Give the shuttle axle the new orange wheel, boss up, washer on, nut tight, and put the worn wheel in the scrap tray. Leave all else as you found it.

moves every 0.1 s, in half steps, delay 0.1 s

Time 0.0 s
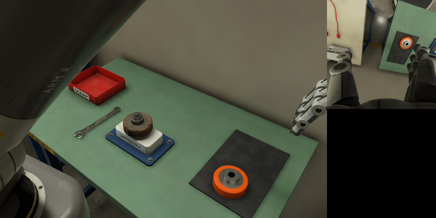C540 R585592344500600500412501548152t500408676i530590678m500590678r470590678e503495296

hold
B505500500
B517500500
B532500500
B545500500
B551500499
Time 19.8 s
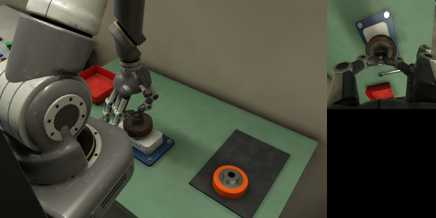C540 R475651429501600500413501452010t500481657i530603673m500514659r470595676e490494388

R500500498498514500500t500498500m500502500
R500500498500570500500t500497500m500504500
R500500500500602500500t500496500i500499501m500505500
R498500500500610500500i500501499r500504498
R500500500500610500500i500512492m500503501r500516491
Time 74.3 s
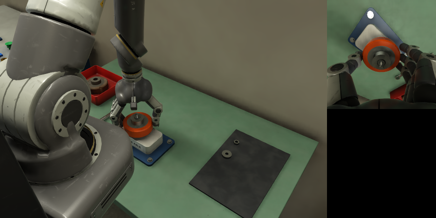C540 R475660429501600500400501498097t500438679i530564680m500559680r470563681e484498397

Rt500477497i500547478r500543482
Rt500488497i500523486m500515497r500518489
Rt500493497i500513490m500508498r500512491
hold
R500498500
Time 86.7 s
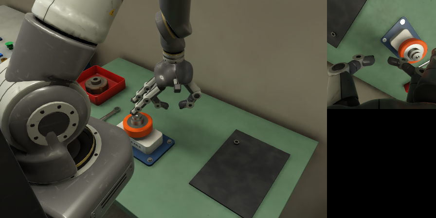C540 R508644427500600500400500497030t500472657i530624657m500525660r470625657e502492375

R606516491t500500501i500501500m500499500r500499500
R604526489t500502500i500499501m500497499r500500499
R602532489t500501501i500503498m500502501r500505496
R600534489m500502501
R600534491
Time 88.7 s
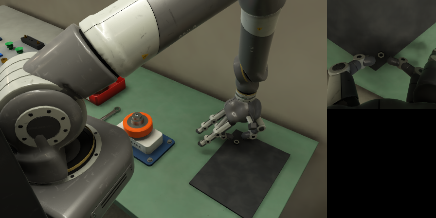C540 R559676423501600500400501497028t500473658i530625657m500524660r470625657e534526372

R500522498
hold
R500502500
Rt500505500m500496500
Rm500495500
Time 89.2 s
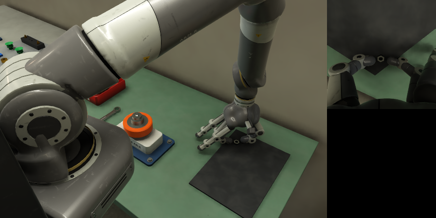C540 R559680422501600500400501498028t500473658i530625657m500524660r470625657e535529373

Rt500505500
Rt500504500m500495500
Rm500495500
Rt500503500m500495500
Rt500504500m500495500
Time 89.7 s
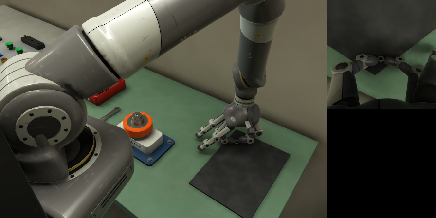C540 R559680422501600500400501498015t500479658i530625657m500517660r470625657e534529373

hold
Rt500500499m500499499
Rt500501498i500498501m500496498r500498502
Rt500502498i500495504m500495497r500493506
Ri500494505
Rt500503499i500492506r500492506
Ri500492506r500492506
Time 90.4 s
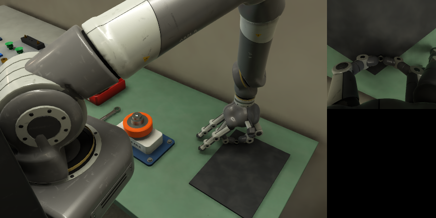C540 R559680422501600500400501498010t500481658i530622659m500514659r470621660e534529373

Ri500492506r500492505
R500498500i500493505m500495498r500493505
R498488500i500494504m500494498r500495503
R498472500t500504498i500495503m500493497r500496502
R498446500t500505498i500496502m500492497r500496502
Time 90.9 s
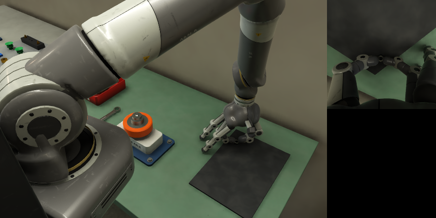C540 R559679422501600500400501497010t500481658i530610668m500514660r470609669e534528373

R496422500500498500500t500506497i500496502m500491496r500497502
R480414503500496500500i500496502m500490495r500496502
R458418503500490502500t500507496i500496503m500489494r500495503
R432434506498480502500t500508496i500494503r500494503
R414450506498472500500i500493503r500494503
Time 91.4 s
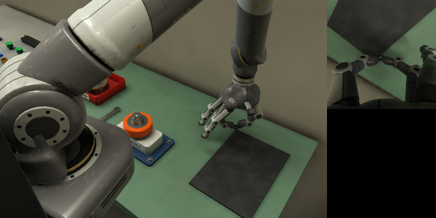C540 R554660423501600501400501493009t500481658i530604672m500513660r470603672e528513368

R400460507500468500500t500507496i500494503r500495503
R396462505500468502500t500507497m500490495r500496502
R394464507498468502500i500498501
R394468509498468502500i500498501r500498501
R390478509500468502500t500506497
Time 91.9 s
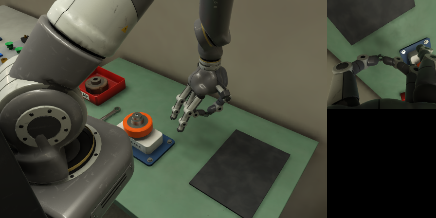C540 R531649424501600501405501468009t500481658i530597675m500513660r470597675e515498368

R390486509500466502500m500491495
R390492509498466500500
R390496511498468500500r500499500
R388500511500468502500
R390502511500468502500t500505497m500492496
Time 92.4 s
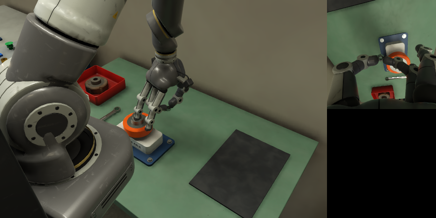C540 R497644427501600500422501438009t500481659i530595676m500513660r470595676e502492374

R402504509500470502500
R422508508500476502500
R456518503500486502500
R486524500
R500516500
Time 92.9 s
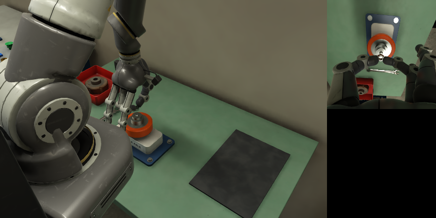C540 R475645429501600500439501421009t500481659i530595676m500513660r470594676e494492383

hold
hold
hold
R502502500
R502504500
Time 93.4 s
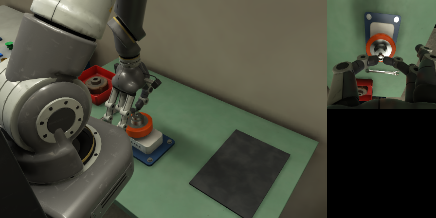C540 R474648429500600500439500421009t500481659i530595676m500513660r470594676e495493384

R500506500
R500508500
R502508500
R502506498
R502504498
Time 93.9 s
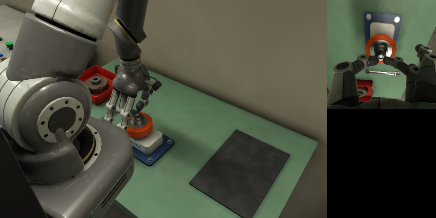C540 R475650429500600500439500421009t500481658i530595676m500513660r470594676e495494385

hold
Rt500506497m500491495
Rm500490495
R502504500500508498500
R502504500500548500500
R500504500500590500500
